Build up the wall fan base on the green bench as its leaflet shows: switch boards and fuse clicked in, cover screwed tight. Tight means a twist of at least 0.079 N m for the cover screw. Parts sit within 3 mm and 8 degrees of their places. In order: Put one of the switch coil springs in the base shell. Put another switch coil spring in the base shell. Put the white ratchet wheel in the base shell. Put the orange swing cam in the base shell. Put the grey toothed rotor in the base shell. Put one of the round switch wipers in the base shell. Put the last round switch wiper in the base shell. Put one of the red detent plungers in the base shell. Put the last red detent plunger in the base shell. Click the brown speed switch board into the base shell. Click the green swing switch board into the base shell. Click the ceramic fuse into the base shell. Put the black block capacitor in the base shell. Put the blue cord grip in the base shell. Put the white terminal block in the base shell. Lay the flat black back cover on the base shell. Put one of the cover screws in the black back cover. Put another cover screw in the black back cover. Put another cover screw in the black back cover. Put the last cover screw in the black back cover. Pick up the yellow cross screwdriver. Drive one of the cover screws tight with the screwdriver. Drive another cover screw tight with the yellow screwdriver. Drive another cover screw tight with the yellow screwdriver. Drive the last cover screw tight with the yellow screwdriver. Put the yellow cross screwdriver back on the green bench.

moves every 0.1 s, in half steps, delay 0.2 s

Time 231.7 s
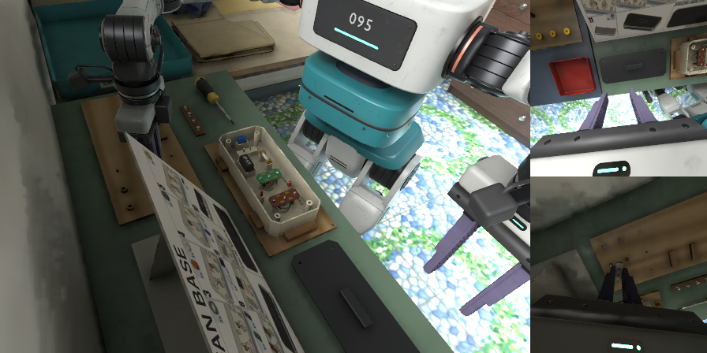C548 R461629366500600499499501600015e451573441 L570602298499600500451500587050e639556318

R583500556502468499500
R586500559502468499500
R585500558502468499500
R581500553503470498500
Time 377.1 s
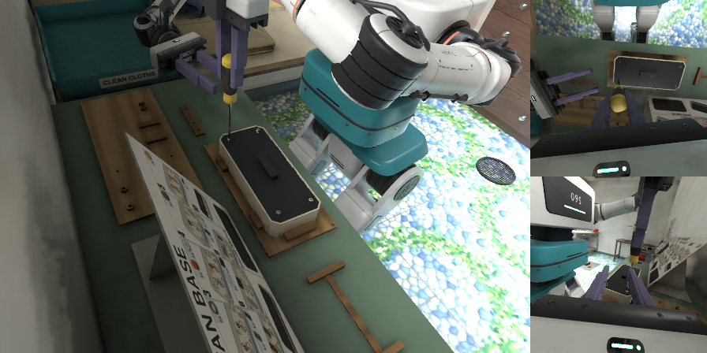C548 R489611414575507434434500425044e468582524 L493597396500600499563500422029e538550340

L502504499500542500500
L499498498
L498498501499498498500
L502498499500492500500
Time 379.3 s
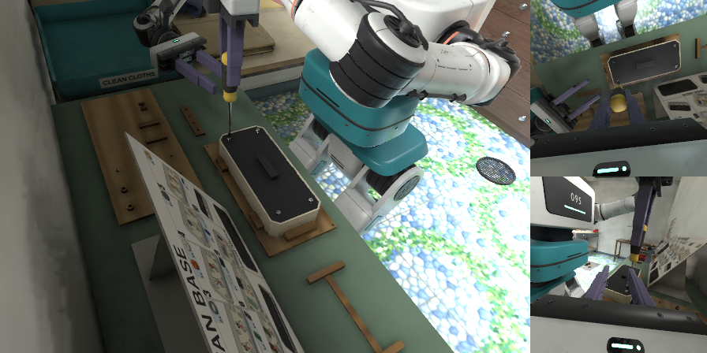C548 R489611414575507434434500425044e468582524 L492596396500600499544499410029e538550341

L502500499500412500500e509480499
L500498500500412500500e509482499
L500498500500412500500e507484500
L500498500500410500500e507484500
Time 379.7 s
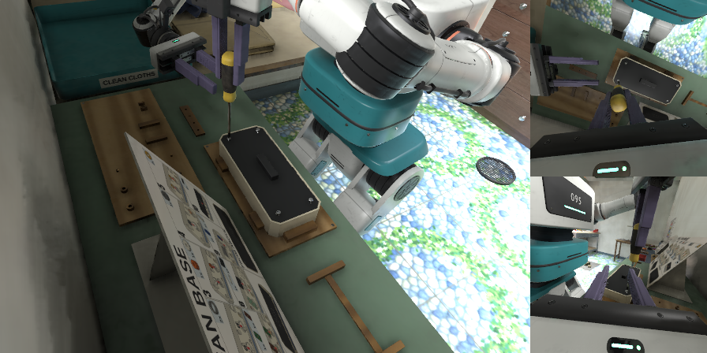C548 R489611414575507434434500425044e468582524 L493596396501600499590499457029e539547341

L501500502500410500500e507482500
L500500500500412500500e508482501
L500500500500412500500e508482501
L500500500500410500500e510482503
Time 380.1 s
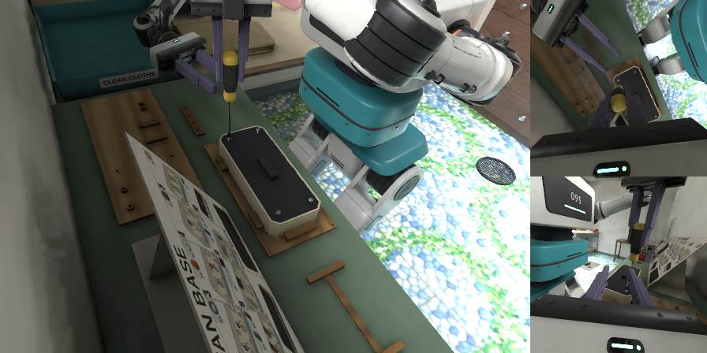C548 R489611414575507434434500425044e468582524 L493596396501600500597499524029e540543341

L500500500500410500500e510480503
L500500500500412500500e510482503
L500498503500412500500e510480503
L500498500500412500500e511480505
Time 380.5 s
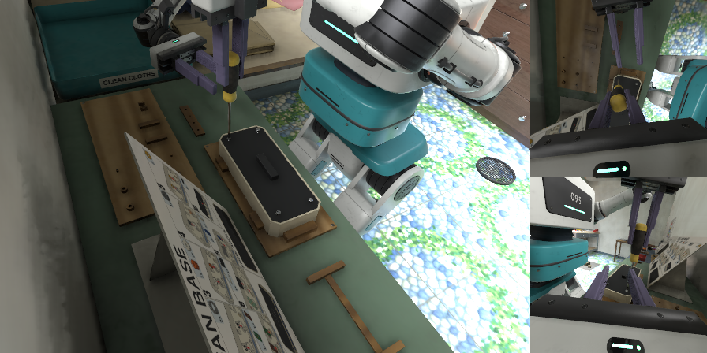C548 R489611414575507434434500425044e468582524 L493596397500600501553499585029e543538342

L500498500500410500500e512478504
L500500500500410500500e513478505
L500500500500412500500e513478505
L500500500500412500500e513478505
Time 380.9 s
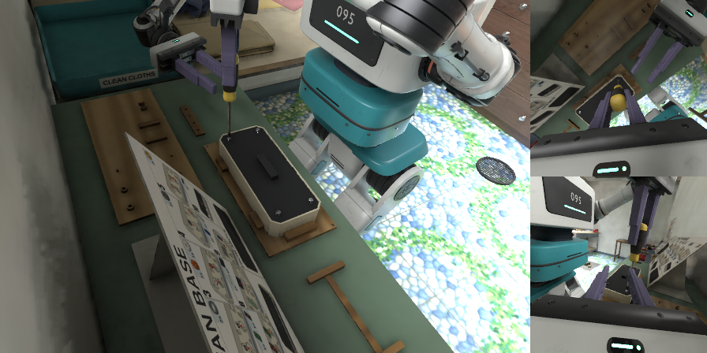C548 R489611414575507434434500425044e468582524 L492596397500600501496499600029e544534343

L502498499501412502500e513476508
L503500500501412502500e514478510
L500500500500410500500e512478514
L498498501500410500500e510476515
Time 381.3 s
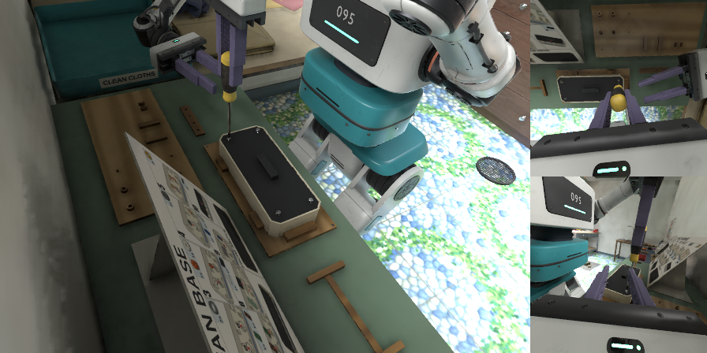C548 R489611414575507434434500425044e468582524 L492596397499600501434499575029e547529345

L498498501500412500500e511474516
L500500500500412500500e514474517
L500498500501410502500e514476517
L502498499501412502500e514476520
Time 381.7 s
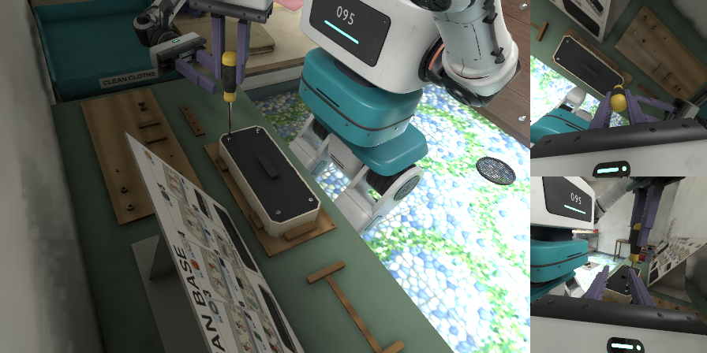C548 R489611414575507434434500425044e468582524 L492596397499600500401499517029e550524348

L500500500500432500500e510480518
L500500500500468500500
L500498500500492500500
hold
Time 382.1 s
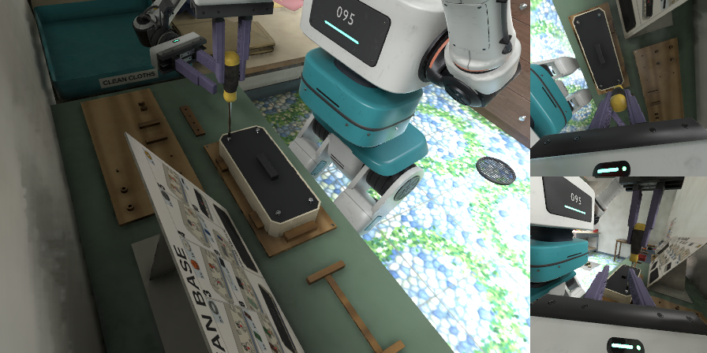C548 R489611414575507434434500425044e468582524 L492596397499600499408499462029e553519352

hold
L500500500
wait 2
L500502500
L500504500
L500504500
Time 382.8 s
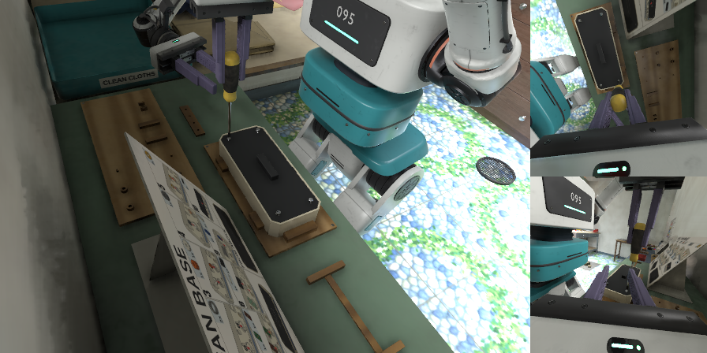C548 R489611414575507434434500425044e468582524 L492596397499600500408499461029e553518352

L500504500
L500506500
L499506498
L499506498
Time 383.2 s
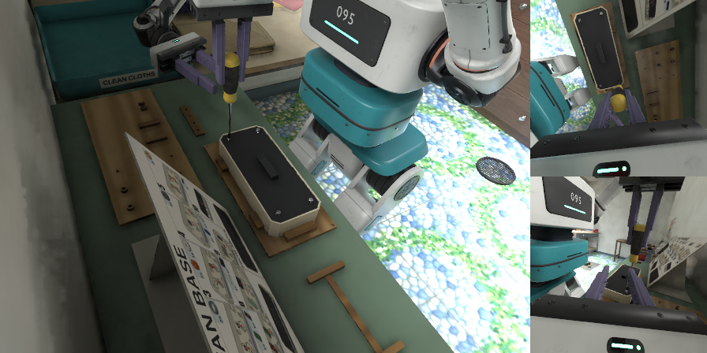C548 R489611414575507434434500425044e468582524 L492597397499600500408499461029e552519352

hold
hold
hold
hold
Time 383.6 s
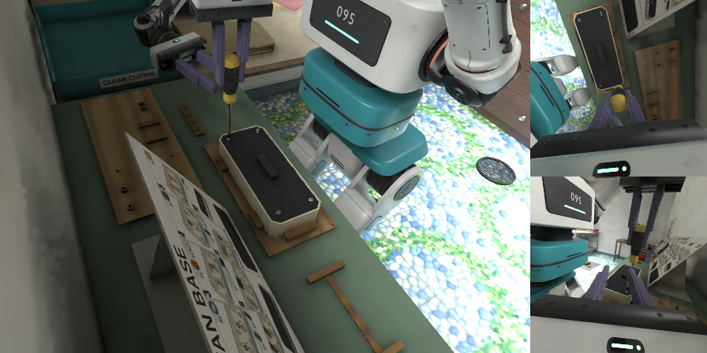C548 R489611414575507434434500425044e468582524 L492597397499600500408499461029e552519352

L500504500
hold
L500506500
L500508500
hold
L499508498500512500500
L500508500500536500500
L499508498500552500500
L500508500500556500500
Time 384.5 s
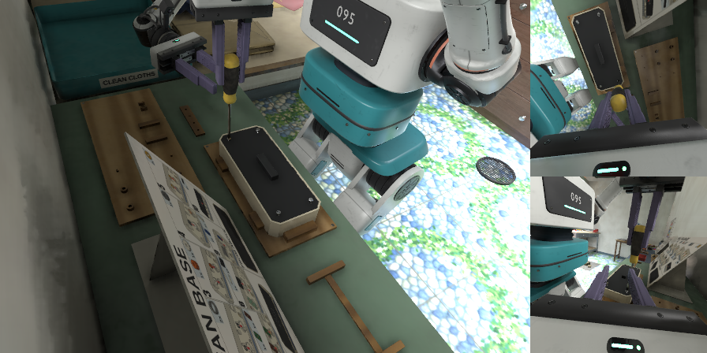C548 R489611414575507434434500425044e468582524 L492597397499600500405499468029e552519352

L500508500500558500500
L500508500500558500500
L500508500500558500500
L500508500500558500500
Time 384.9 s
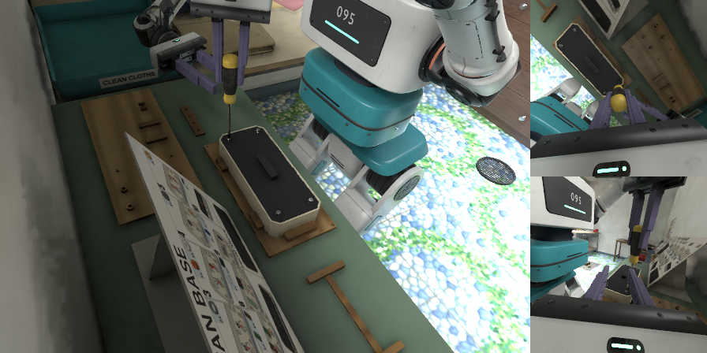C548 R489611414575507434434500425044e468582524 L492597397499600500401499510029e550523348

L500508500500558500500
L498508497502556499500
L498508497502556499500
L500508500500558500500
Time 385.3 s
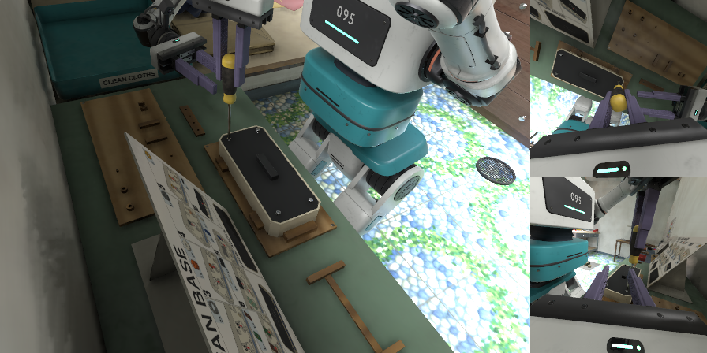C548 R489611414575507434434500425044e468582524 L492597397499600500414499551029e548527346

L499508498500558500500
L499508498500558500500
L500508500500558500500
L500508500500558500500
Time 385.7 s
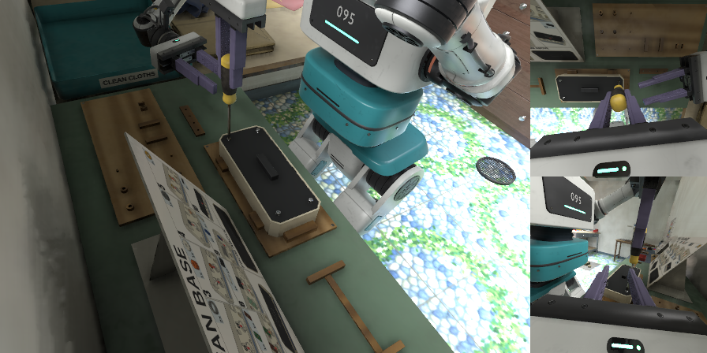C548 R489611414575507434433500425044e468582524 L492597397499600501443499582029e546532344

L499508498500558500500
L500508500500558500500
L500508500500556500500
L500508500500556500500
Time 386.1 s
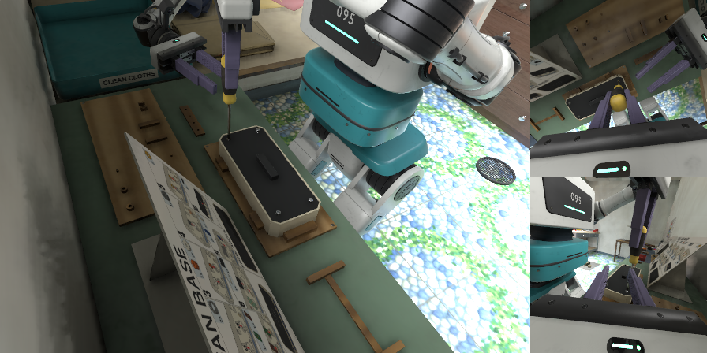C548 R489611414575507434433500425044e468582524 L492597397500600501483499599029e544536342

L500508500500558500500
L500508500500558500500
L500508500500558500500
L500508500500558500500
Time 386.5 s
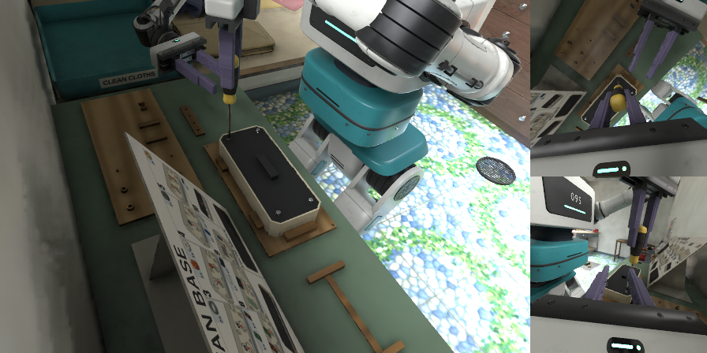C548 R489611414575507434434500425044e468582524 L493597397500600501526499597029e542539341

L498508501499558498500
L498508501499558498500
L502508499500558500500
L502508499500558500500
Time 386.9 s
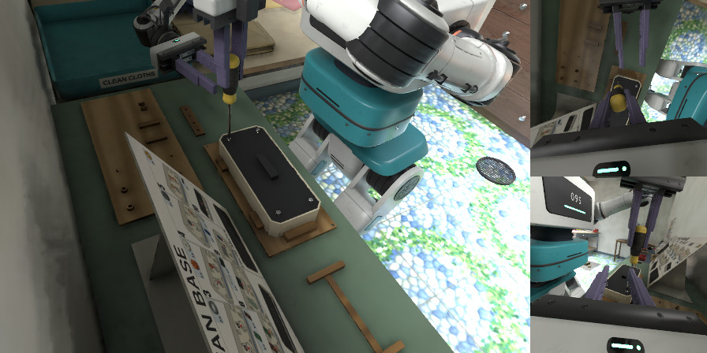C548 R489611414575507434434500425044e468582524 L493597397500600500565500576029e541543341

L502508499500558500500
L498508501499556498500
L498508501499556498500
L499508496502558499500
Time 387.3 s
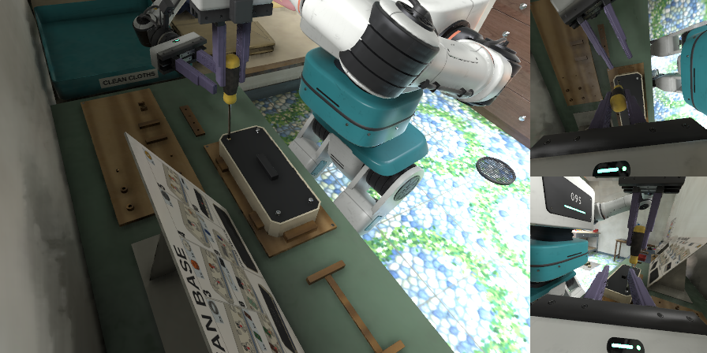C548 R489611414575507434434500425044e468582524 L493597397500600500593500537029e539546341

L499508496502558499500
L502508499500558500500
L500508503497558500500
L498508501499558498500
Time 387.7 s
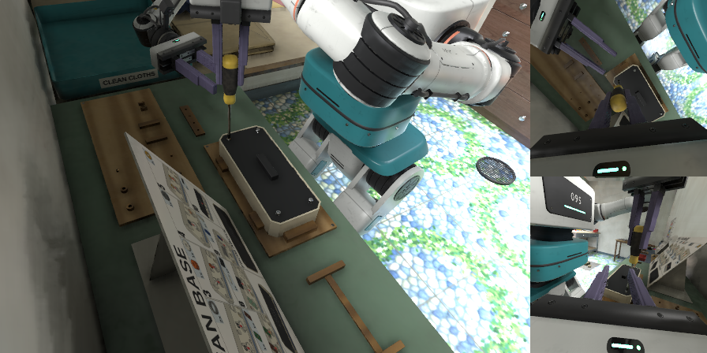C548 R489611414575507434434500425044e468582524 L493597396500600500600500495029e538550340

L502508499500558500500
L502508499500558500500
L502508499500556500500
L498508501499556498500
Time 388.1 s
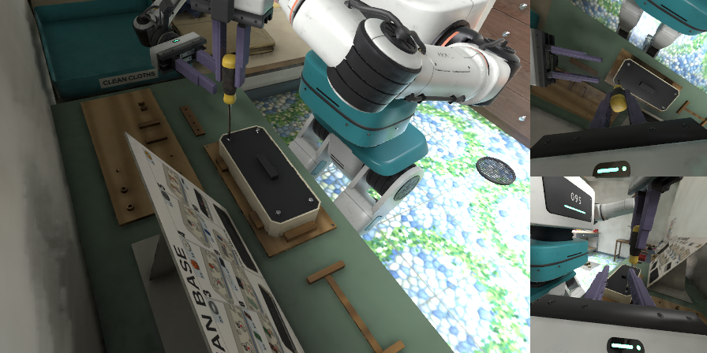C548 R489611414575507434434500425044e468582524 L493597396500600499591500458029e537551341

L500508500499558498500
L498508501499558498500
L499508496502558499500
L499508496502558499500
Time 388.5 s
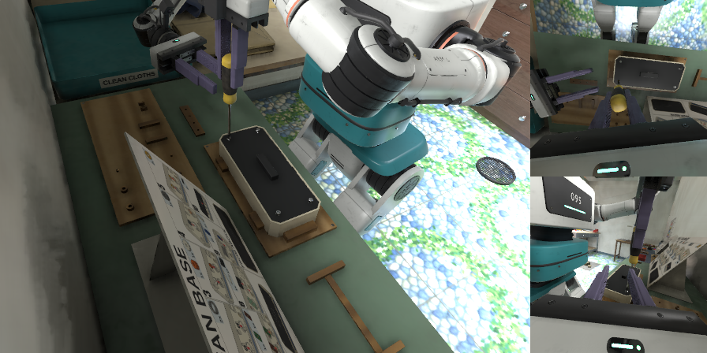C548 R489611414575507434434500425044e468582524 L492597396500600499560499420029e536554341

L502504499500542500500
L500498500
L498496501499498498500
L498498501499490498500
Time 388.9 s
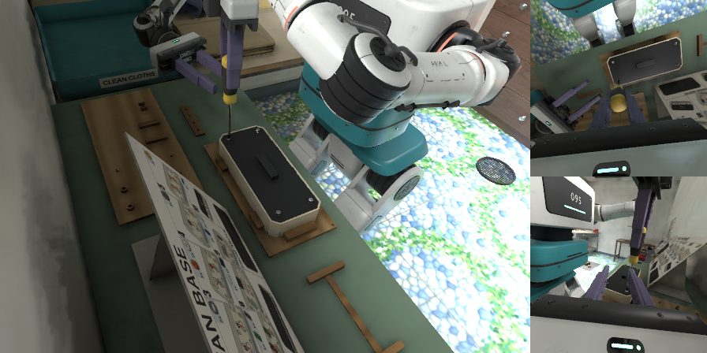C548 R489611414575507434434500425044e468582524 L492597396500600499535500406029e536556341

L500498500
L500496500
L500494500
hold
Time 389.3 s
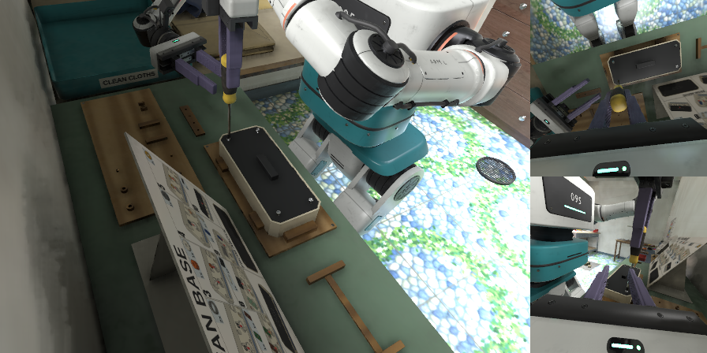C548 R489611414575507434434500425044e468582524 L492597396501600499539499408029e535555342

L500496500
hold
hold
hold
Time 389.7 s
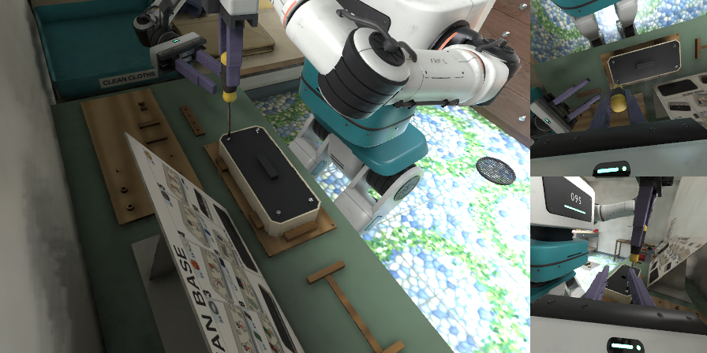C548 R489611414575507434434500425044e468582524 L492596396501600499539499408029e535555342

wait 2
Le503492498
hold
L502498499501480502500e511474495
L502500499501444502500e517464496
L500498500500418500500e513470498
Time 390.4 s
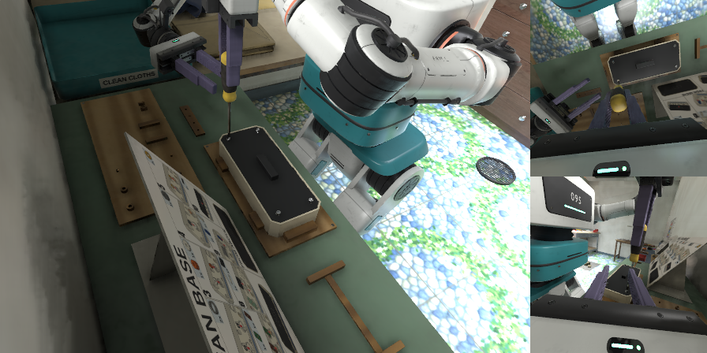C548 R489611414575507434434500425044e468582524 L492596396500600499539499408029e536554342

L498498501500412500500e507480500
L500500500500412500500e507484500
L500500500500412500500e507486500
L500500500500410500500e507484500
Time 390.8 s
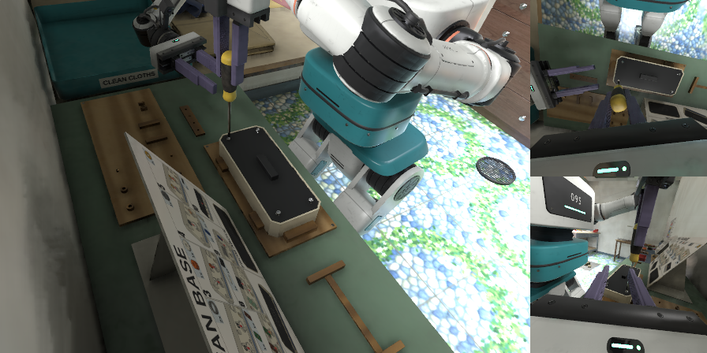C548 R489611414575507434433500425044e468582524 L492595396501600499581499441029e538547341

L500498500500410500500e507482500
L503500500500412500500e507484500
L500500500500412500500e510484500
L500500500500412500500e510482500
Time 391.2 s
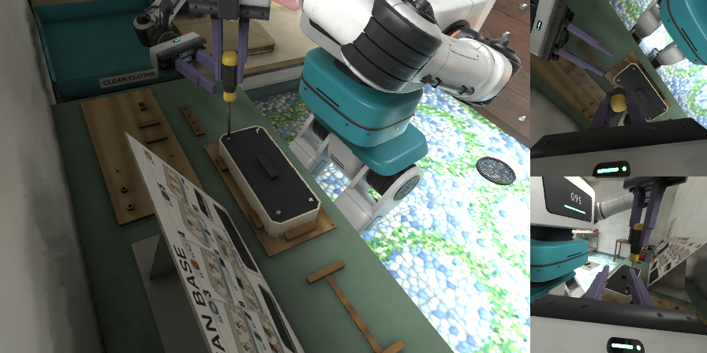C548 R489611414575507434434500425044e468582524 L493596396501600500600499505029e540544341

L500498500500410500500e510482500
L500498500500410500500e510482500
L500500500500412500500e511482502
L498500501500412500500e511480502
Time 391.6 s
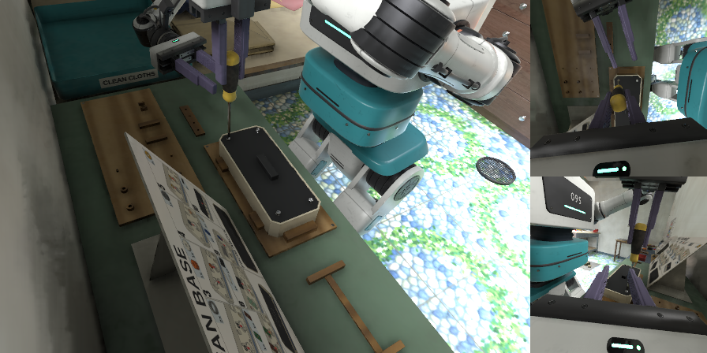C548 R489611414575507434434500425044e468582524 L493596397500600500574500567029e542540342

L500500500500410500500e512480504
L500498500500410500500e512478504
L499498498500412500500e512478504
L502500499501412502500e513478505
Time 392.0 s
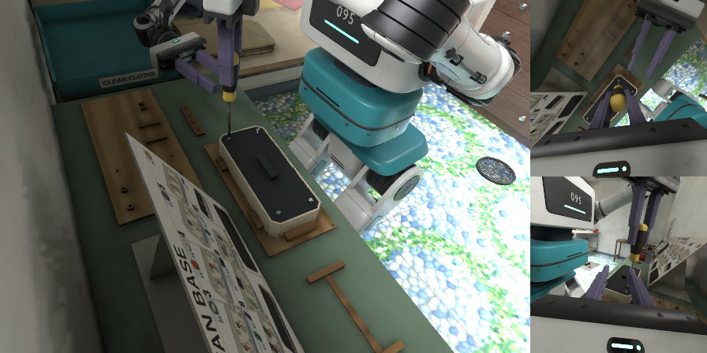C548 R489611414575507434434500425044e468582524 L492596397500600500507500600029e544534343

L503500500501412502500e515478507
L498498501500412500500e511478509
L497498500502410499500e509476513
L500500500500410500500
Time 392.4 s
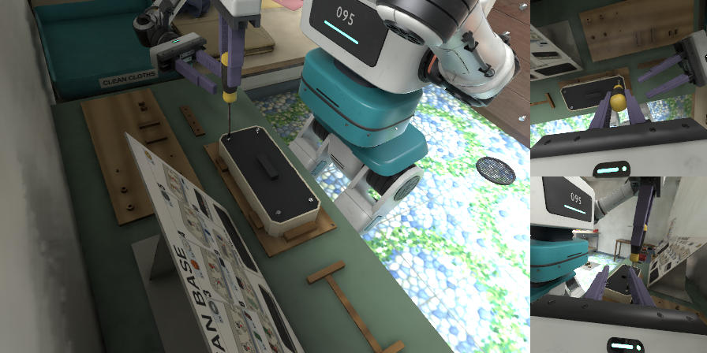C548 R489611414575507434434501425044e468583524 L492596397499600500450499587029e547530344

L499500498500412500500
L500500500500412500500
L500498500501410502500e516472516
L500498500500412500500e517468520
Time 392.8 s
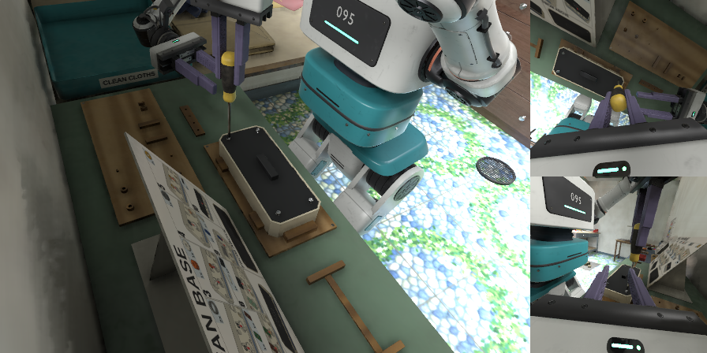C548 R489611414575507434434500425044e468582524 L492596396499600500406499535029e549526347

L500500500500412500500e515474521
L500500500500432500500
L500500500500468500500
hold
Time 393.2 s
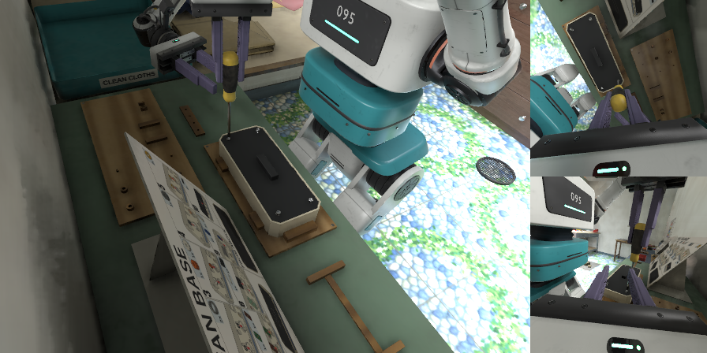C548 R489611414575507434434500425044e468582524 L492596396499600500405499468029e552520351

hold
L500498500500500500500
hold
hold
hold
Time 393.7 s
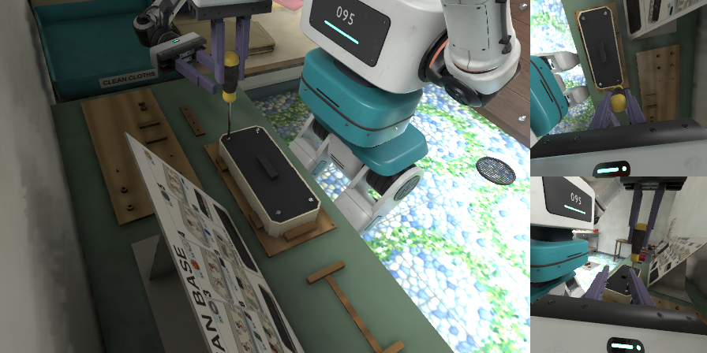C548 R489611414575507434434500425044e468582524 L492595396499600500411499455029e552519352

hold
hold
L501500502
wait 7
L500502500
L500504500
L500504500
L500504500
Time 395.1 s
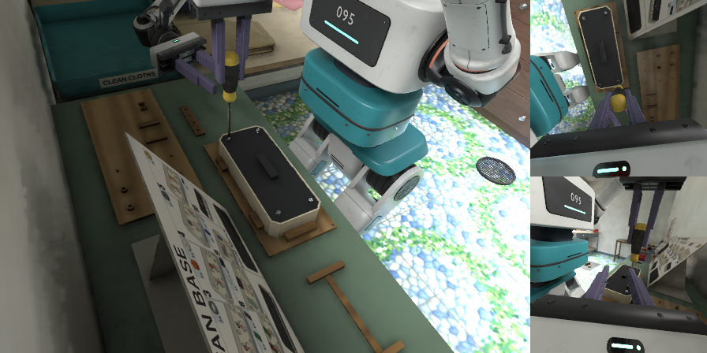C548 R489611414575507434434500425044e468582524 L492596396499600500411499455029e552519352

L498506501
L498506501
L500504500
L500506500
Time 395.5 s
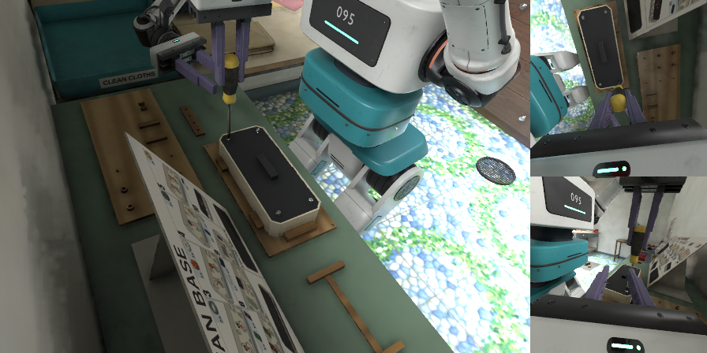C548 R489611414575507434434500425044e468582524 L492597397500600500411499455029e552519352

hold
hold
L500504500
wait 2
L500506500
L500508500
hold
L500508500500512500500
L500508500500536500500
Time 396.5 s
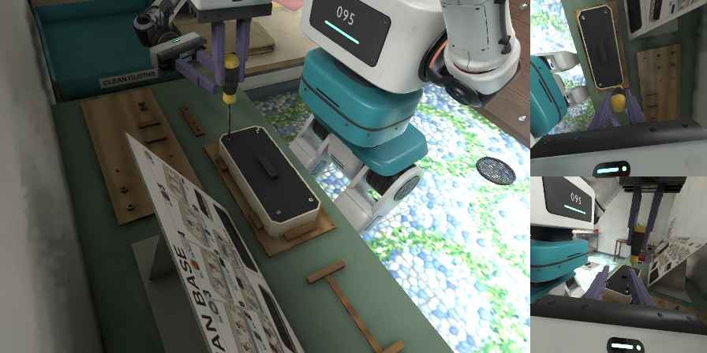C548 R489611414575507434434500425044e468582524 L492597397499600499411499455029e552519352

L500508500500552500500
L500508500500556500500
L500508500500558500500
L499508498502558499500
